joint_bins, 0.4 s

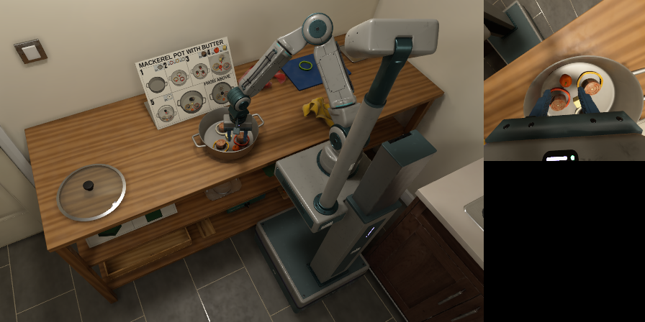R joints 1 42 60 123 -52 46 -63, 346 300 83, 0 0 -100, 42 91 0, 52. Torso joints 548. Base. Camera -474 727 1207, 51 -28 -81, -44 -90 3

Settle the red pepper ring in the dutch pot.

130 120 123 128 139 125 167 135 129 128 128 128
